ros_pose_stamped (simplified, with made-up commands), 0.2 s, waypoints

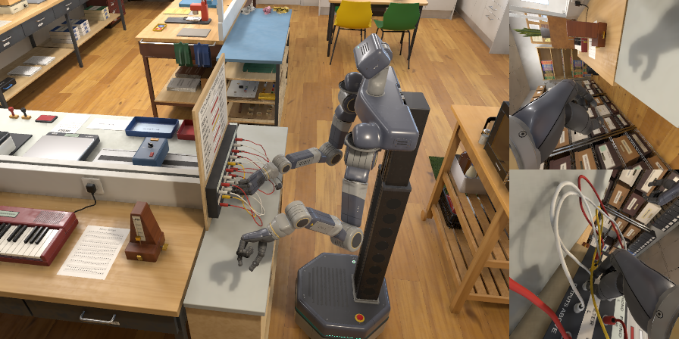R 558 94 102, 96 -1 -28, 1 100 0, 0, tips 15 36 125, 16 53 126, 7 44 72, -9 40 65, -21 39 58. L 444 561 190, 25 66 -71, -93 36 -1, 13, tips 15 -27 125, 15 -67 125, 6 -43 74, -10 -40 66, -22 -39 59. Base. Camera 316 1390 1222, 9 -79 -61, -99 -11 -1
right_pose: {position: {x: 0.5581, y: 0.0941, z: 0.1018}, orientation: {x: 0.006, y: 0.799, z: -0.002, w: 0.601}}
right_gripper: {position: 0.0000}
right_thumb: {thumb_x: 0.0151, thumb_y: 0.0356, thumb_z: 0.1247}
right_index: {index_x: 0.0163, index_y: 0.0530, index_z: 0.1259}
right_middle: {middle_x: 0.0066, middle_y: 0.0436, middle_z: 0.0724}
right_ring: {ring_x: -0.0095, ring_y: 0.0403, ring_z: 0.0648}
right_little: {little_x: -0.0214, little_y: 0.0394, little_z: 0.0584}
left_pose: {position: {x: 0.4437, y: 0.5613, z: 0.1902}, orientation: {x: -0.526, y: 0.761, z: 0.214, w: 0.315}}
left_gripper: {position: 0.0131}
left_thumb: {thumb_x: 0.0154, thumb_y: -0.0269, thumb_z: 0.1245}
left_index: {index_x: 0.0154, index_y: -0.0665, index_z: 0.1252}
left_middle: {middle_x: 0.0062, middle_y: -0.0434, middle_z: 0.0740}
left_ring: {ring_x: -0.0100, ring_y: -0.0400, ring_z: 0.0659}
left_little: {little_x: -0.0217, little_y: -0.0392, little_z: 0.0592}
base: {forward: 0.0000, left: 0.0000, turn_left: 0.000}

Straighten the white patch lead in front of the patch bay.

right_pose: {position: {x: 0.5635, y: 0.0910, z: 0.1014}, orientation: {x: 0.008, y: 0.798, z: -0.005, w: 0.602}}
right_thumb: {thumb_x: 0.0149, thumb_y: 0.0382, thumb_z: 0.1242}
right_index: {index_x: 0.0162, index_y: 0.0509, index_z: 0.1247}
right_middle: {middle_x: 0.0066, middle_y: 0.0436, middle_z: 0.0734}
right_ring: {ring_x: -0.0095, ring_y: 0.0403, ring_z: 0.0641}
right_little: {little_x: -0.0211, little_y: 0.0395, little_z: 0.0577}
left_pose: {position: {x: 0.4454, y: 0.5612, z: 0.1894}, orientation: {x: -0.525, y: 0.761, z: 0.215, w: 0.315}}
left_gripper: {position: 0.0127}
left_thumb: {thumb_x: 0.0155, thumb_y: -0.0268, thumb_z: 0.1245}
left_index: {index_x: 0.0153, index_y: -0.0660, index_z: 0.1251}
left_middle: {middle_x: 0.0058, middle_y: -0.0429, middle_z: 0.0735}
left_ring: {ring_x: -0.0101, ring_y: -0.0400, ring_z: 0.0660}
left_little: {little_x: -0.0217, little_y: -0.0395, little_z: 0.0593}
base: {forward: 0.0002, left: 0.0000, turn_left: 0.000}
